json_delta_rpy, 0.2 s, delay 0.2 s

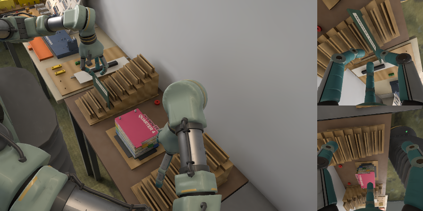R 416 -281 255, 0 0 -100, -81 59 0, 142, tips 0 -79 146, 68 39 146, -68 39 146. L 448 261 177, 9 0 -100, -100 2 -9, 28, tips 0 22 147, 19 -11 146, -19 -11 147. Base. Camera 136 -542 870, 43 53 -73, 81 -58 5

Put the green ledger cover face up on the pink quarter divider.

{"left": {"position": {"x": -0.7, "y": 0.2, "z": -12.4}, "grip": 0.20}}
